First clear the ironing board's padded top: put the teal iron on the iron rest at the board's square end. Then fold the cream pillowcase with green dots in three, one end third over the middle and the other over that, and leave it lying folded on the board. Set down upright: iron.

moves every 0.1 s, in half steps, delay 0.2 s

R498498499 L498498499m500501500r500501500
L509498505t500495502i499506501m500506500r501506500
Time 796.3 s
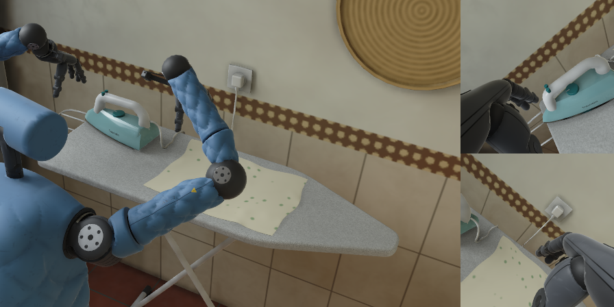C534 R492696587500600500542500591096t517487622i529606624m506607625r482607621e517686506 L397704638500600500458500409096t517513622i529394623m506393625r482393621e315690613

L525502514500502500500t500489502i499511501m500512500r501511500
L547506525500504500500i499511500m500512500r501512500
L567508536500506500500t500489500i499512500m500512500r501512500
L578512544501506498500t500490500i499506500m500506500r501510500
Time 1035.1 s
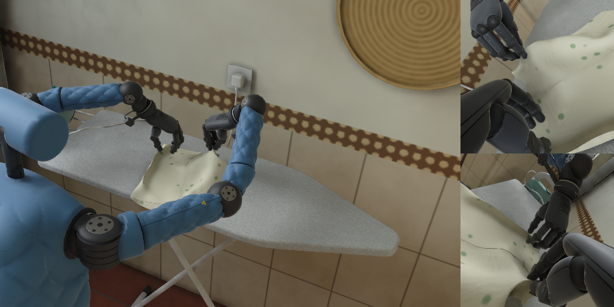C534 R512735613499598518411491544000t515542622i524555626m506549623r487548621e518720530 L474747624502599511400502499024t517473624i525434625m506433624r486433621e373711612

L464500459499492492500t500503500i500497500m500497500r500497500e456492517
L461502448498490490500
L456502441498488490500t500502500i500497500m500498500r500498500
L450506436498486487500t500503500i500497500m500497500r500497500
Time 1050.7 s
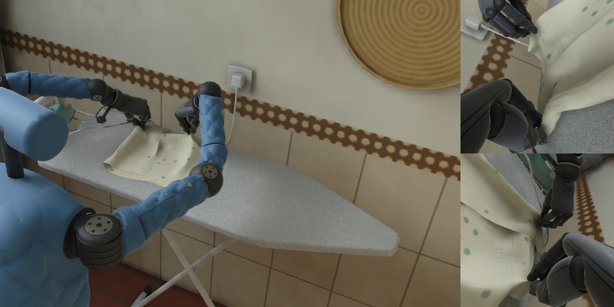C534 R493740641522594527417504556000t515542622i524555626m506549623r487548621e506718546 L448752667510589544402515492000t515461624i524448626m506453623r487453621e347699618

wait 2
L493500499t504477491i499516494
L487500500t503483494i499512496m500500499r500498500
L489498498t502496498i500500499m500492501r499491500
L490492497t502498499i500500499m500494502r499494500
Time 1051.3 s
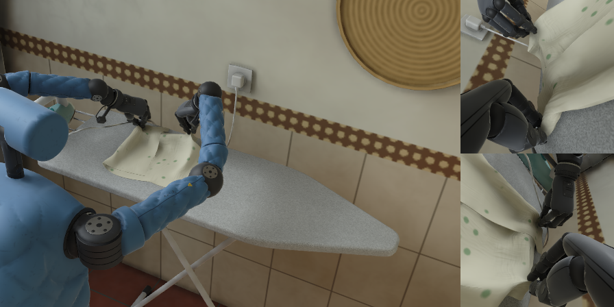C534 R493740641522594527417504556000t515542622i524555626m506549623r487548621e506718546 L448752667510589544402515492000t515461624i524447626m506453623r487453621e347699618

L490480497t502505500i501494499m500489502r499491500
L488466495t502503500i500498498m500493502r500498500
L487456494t501508500i501493498m500490501r499494500e495484496
L485452487498500499500t500502500i500498500m500498500r500498500
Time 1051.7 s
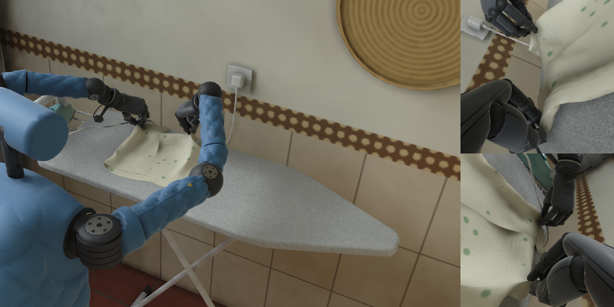C534 R493740641522594527417504556000t515542622i524555626m506549623r487548621e506718546 L445751667510589544402515492000t516462624i524444625m506446624r487445621e345699618

R495494496502498501500 L486456467492500501500t499506500i501494501m500495500r499493500
R493490496502494504500 L486462449483502504500t499503500i500498501m500498500r500496500
R491490495502490507500 L485470429478504507500t500508500i501493500m500492500r499491500
R490490494502488507500 L485478419475504508500t500502500i500499500m500499500r500498500e490484494
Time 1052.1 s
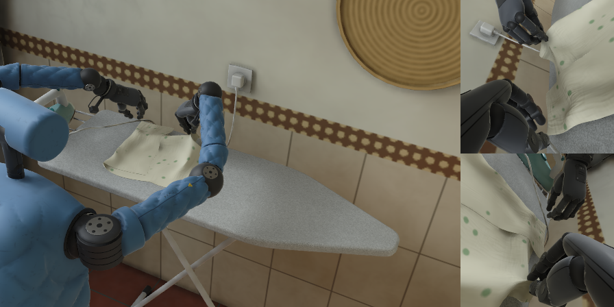C534 R493739641522594527417503556000t515542622i524555626m506549623r487548621e506718546 L443742664510590542402515491012t517467624i525438625m506439625r486440621e341694617

R487486494502484510500 L492486414476502506500t500506500i501494500m500495500r499494500e495484493
R485480493504482511500 L499492412478502505500t500502500i500498500m500499500r500499500e500488494
R482482493504478514500 L506500407479504506500t500506500i501494500m500494500r500495500e507492495
R481478494504476517500 L513498403482504506500t500501500i500499500m500498500r500499500e515486492
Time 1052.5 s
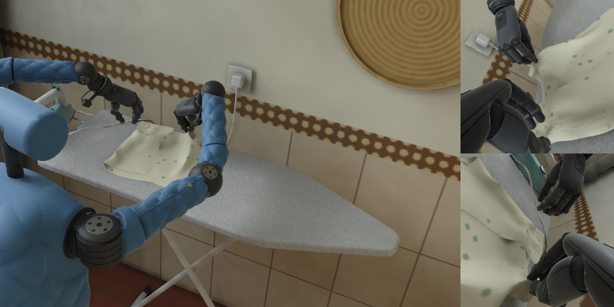C534 R490737641514594530412497548000t515542622i524555626m506549623r487548621e505718547 L440737647506596526401509492023t517473624i525434625m506434625r486433621e338689615

R481478492504476517500 L521496405483502504500t500504500i500497500m500496500r500496500e523486491
R481478492504476514500 L529496411485502503500i500498500e535486490
R485482493504482511500 L538496425487502502500e545492491
R488488495502488507500 L547498443490500502500
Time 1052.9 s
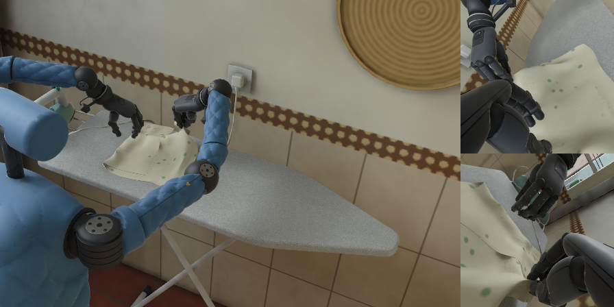C534 R486733640497594534406485532000t515542622i524555626m506549623r487548621e502718549 L442738626503599512400504493031t517477624i526429625m506429625r485429621e340685613

L554500459493500502500
L558500466496502502500
R498496496500500500500 L561500468496502502500
L566500470496500499500e570514483
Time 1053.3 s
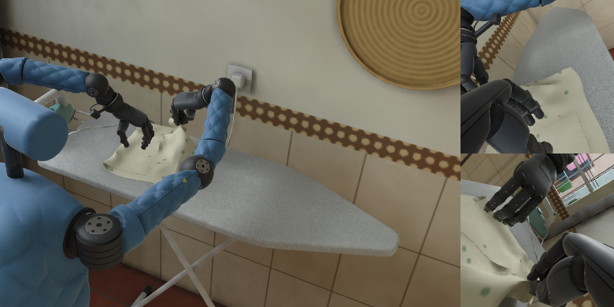C534 R484731640488593535405479522000t515542622i524555626m506549623r487548621e499716552 L452738613501600504400501493035t517479624i526427625m506427625r485427621e350684611

L569502469e572512478
L570502468498500499500e576520476
L574502466e578546483
Re492502506 L569506469500500500500e577558484
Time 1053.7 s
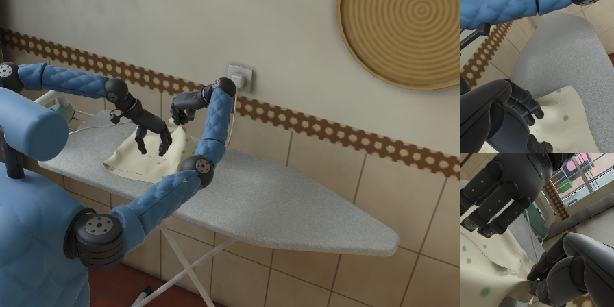C534 R484731640488593535405479522000t515542622i524555626m506549623r487548621e499716552 L467739606500600501400500494035t517479624i526427625m506427625r485427621e365686606

L541504483500500500500e547538488
L512498492e518518494
hold
hold
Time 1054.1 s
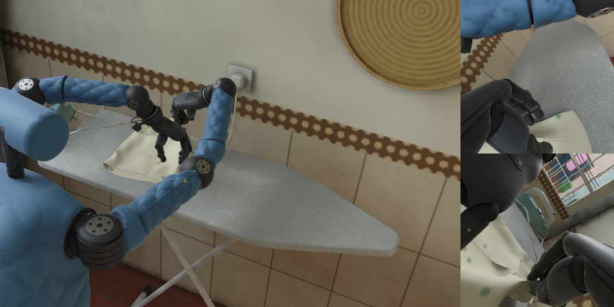C534 R484731640488593535405479522000t515542622i524555626m506549623r487548621e499717552 L481740600499600500400499494035t517479624i526427625m506427625r485427621e379693602

hold
hold
R495498496 L494498500
hold
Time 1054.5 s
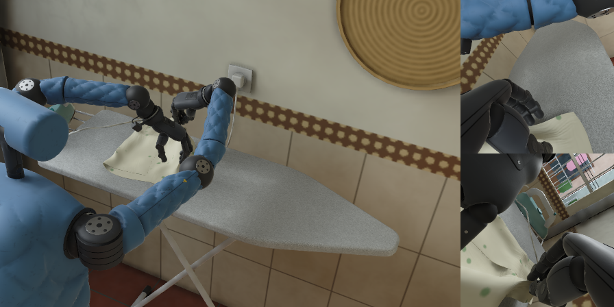C534 R484731639488593535405479522000t515542622i524555626m506549623r487548621e499717552 L481740600500600500400500494035t517479624i526427625m506427625r485427621e379694602

hold
hold
R498498499 L482494500e487510512
R502500501 L466492503e472512523
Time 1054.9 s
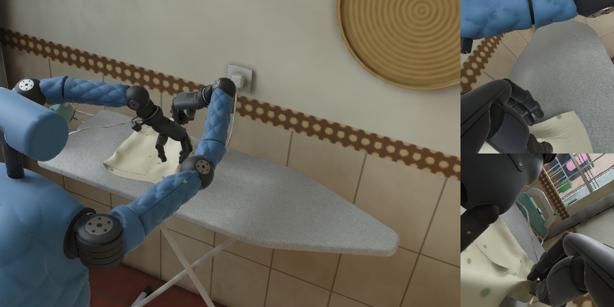C534 R484731639488593535405479522000t515542622i524555626m506549623r487548621e499717552 L481740600500600500400500494035t517479624i526427625m506427625r485427621e379694602

R505502504 L455492509
R506500502 L454490513
R506502502500502497500 L449494519
R507504504500504494500 L442494527502500501500
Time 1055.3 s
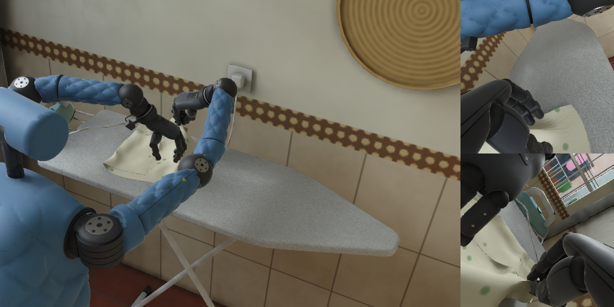C534 R485731640488593535405479522000t515542622i524555626m506549623r487548621e498716553 L475739602500600500400500494035t517479624i526427625m506427625r485427621e373694606

R510504503498506493500 L433494535504500501500
R511504502498506490500 L428494541507502501500e437498525
R511504502498508487500 L425494544510502501500e433496519
R510506503497510485500 L430494545510502501500t500499500i500501500m500501500r500501500e436500516
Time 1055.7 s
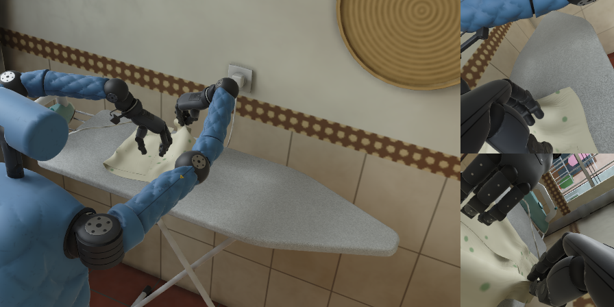C534 R488733642492593535405482524000t515542622i524555626m506549623r487548621e496714554 L463738608500600502400500494035t517479624i526427625m506427625r485427621e362694612

R512508505499512483500 L438496544510502501500
R513510503497512482500 L448496545511502502500
R517512504496514480500 L461498548514502502500
R518512507496516480500 L475500557517502502500t500499500r500501500
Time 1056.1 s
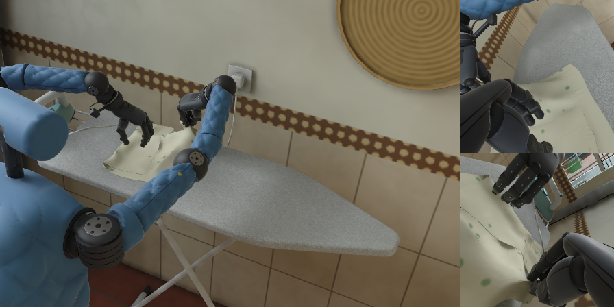C534 R492734644504594533405493531000t515542622i524555626m506549623r487548621e496713554 L449738618500600510400501496034t517479624i526428625m506428625r485428621e347693616

R518514510495518478500 L484500568518502500500
R518516510495518475500 L490500573520502501500
R516516509495516475500 L494500559517502502500e509506502
R515516505497514479500 L497500540511500502500
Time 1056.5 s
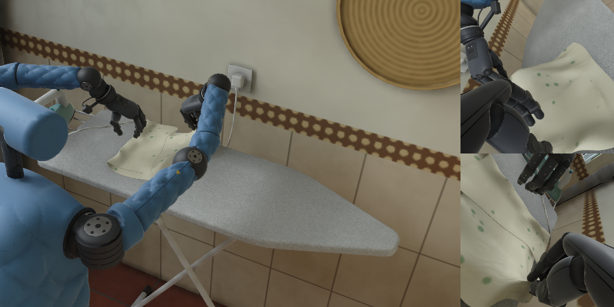C534 R497738646522594528410509542000t515542622i524555626m506549623r487548621e495712555 L443738632500598522400501497033t517478624i526428625m506428625r485428621e341695617

R511516502497510485500 L500496518506500500500
R508514499496508489500 L499498504
R503512500498506490500
R504512498499504492500
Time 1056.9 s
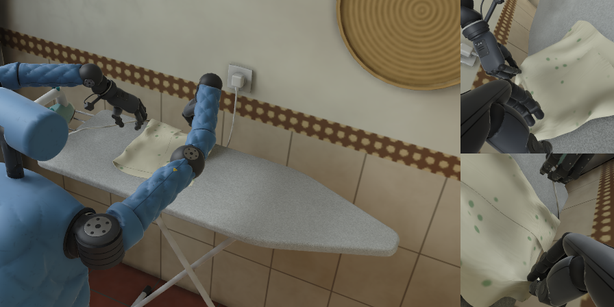C534 R501742648539590521417524551000t515543622i524555626m506549623r487548621e493712556 L442738642499595530400500498033t517478624i526428625m506428625r485429621e342695618

R505512497500504494500
R503510497
R498504496
hold
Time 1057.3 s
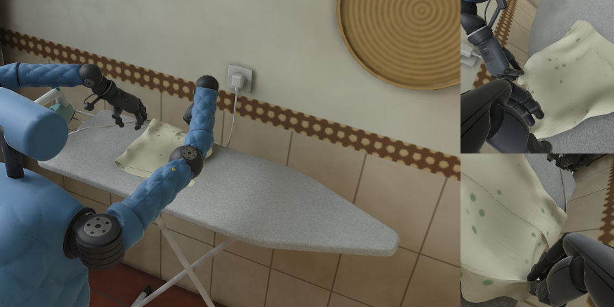C534 R503745648545587518421530554000t515543622i524555626m506549623r487548621e492713557 L442738642500595530400500498033t517478624i526428625m506428625r485429621e342695618

hold
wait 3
L501496496
R498496493
hold
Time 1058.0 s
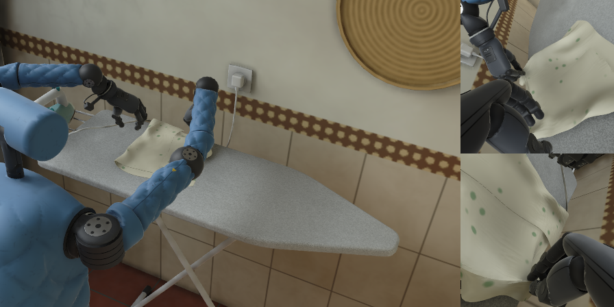C534 R503746649545587518421530554000t515543622i524555626m506549623r487548621e493713556 L442738642500595530400500498033t517478624i526428625m506428625r485429621e342695618

hold
hold
hold
L514500478494506500500t500505500i500496500m500496500r500495500
L529502457487514502500t500511500i501490500m500490500r499489500
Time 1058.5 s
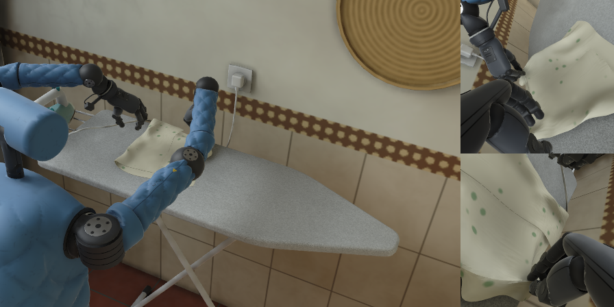C534 R503746648545587518421530554000t515543622i524555626m506549623r487548621e493713556 L442738642500595530400500498033t517478624i526428625m506428625r485429621e342695618

R498498496 L537504448486516501500t500513500i501488500m500488500r499487500
L536508449486514501500
L533508452487514502500e542514497
L533510455487514502500t500501500i500499500m500500499r500500499e541516496
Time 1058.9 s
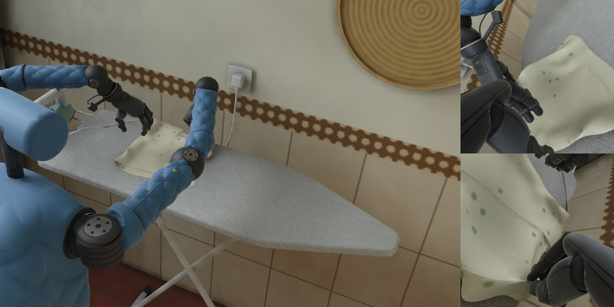C534 R503746648545587518421530554000t515543622i524555626m506549623r487548621e493713556 L448739635501597523400499506051t517487624i527419625m506419625r484419621e347697618

L535512453489512501500t500503500i500497500m500497500r500498500e538520496
L535516451487512500500t500502500i500498500e545524497
L537520450487512500500t500506500i501493500m500493500r499493500e545524494
L535522453489512501500t500503500i500497500m500497500r500497500
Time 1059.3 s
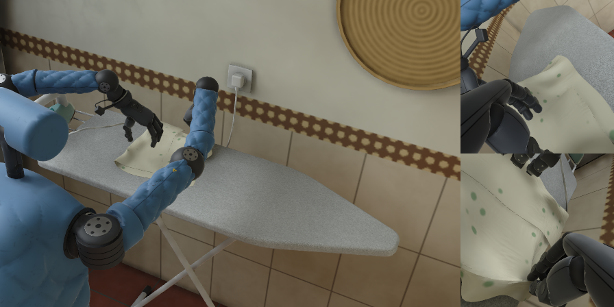C534 R503746648545587518421530554000t515543622i524555626m506549623r487548621e493713556 L456742624501599514401499516060t517492624i527415625m506415625r484415621e355700617

L527522463492508501500t500507500i501494500m500494500r499494500
L518520473494506500500t500505500
L507518485
L501516493
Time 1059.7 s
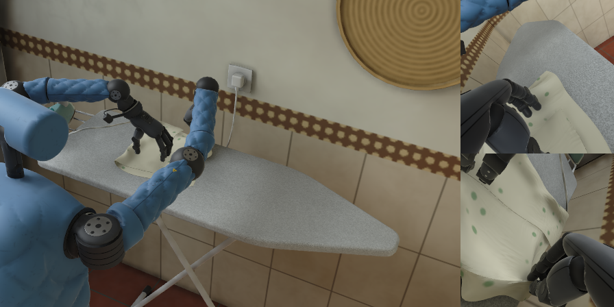C534 R503746648545587518421530554000t515543622i524555626m506549623r487548621e493713556 L463747614501600505403500524071t517497624i528409625m506409625r483409621e363704615

L500514497
L500514497
L500514497
L497510497
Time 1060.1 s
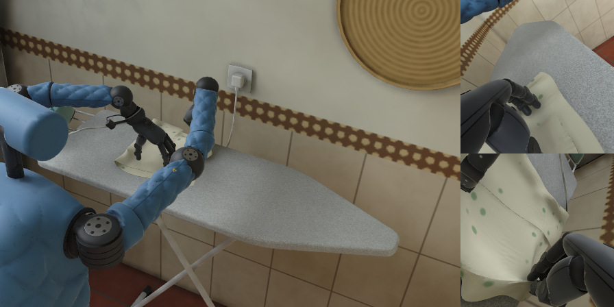C534 R503746648545587518421530554000t515543622i524555626m506549623r487548621e493713556 L465751612501600504403500526078t516501624i528407625m506406625r483406621e365707615

L497504497
hold
hold
hold
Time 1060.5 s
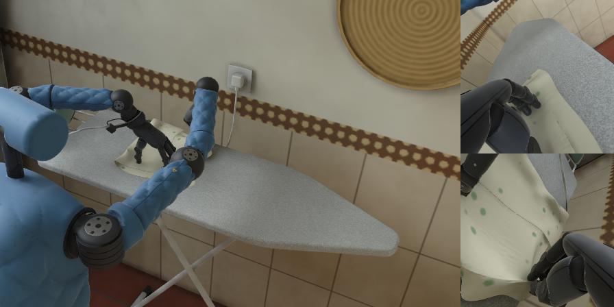C534 R503746648545587518421530554000t515543622i524555626m506549623r487548621e493713556 L465754612501600504403500526078t516501624i528406625m506406625r483406621e365708616

L498498499
L498500499
L498502499
L497504497
L497506497
hold
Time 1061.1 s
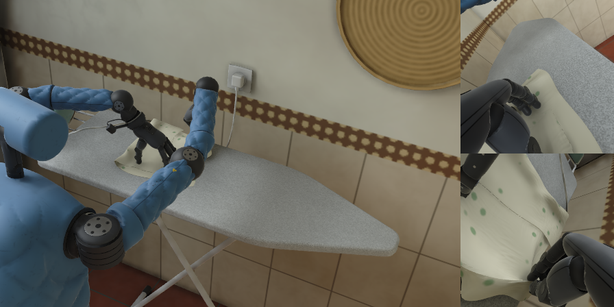C534 R503746648545587518421530554000t515543622i524555626m506549623r487548621e493713556 L465754612501600504403500526078t517501624i528407625m506406625r483406621e365708616

Lt501499500
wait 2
R494504492 L494504495m500499500
R489510488499500502500 L489504491
R486512485500500503500 L486504488t501499500
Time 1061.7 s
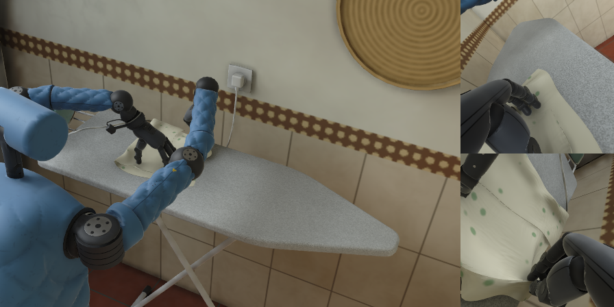C534 R503746648545587518421530554000t515543622i524555626m506549623r487548621e493713556 L465754612501600504403500526078t516501624i528406625m506406625r483406621e365709616

R483508483500498506500e518508489 L482504484t502499500
R480506480501498508500 L480504480m500501500
R477504478501498508500 L477504478
R474506475501496511500 L474504475t503501500
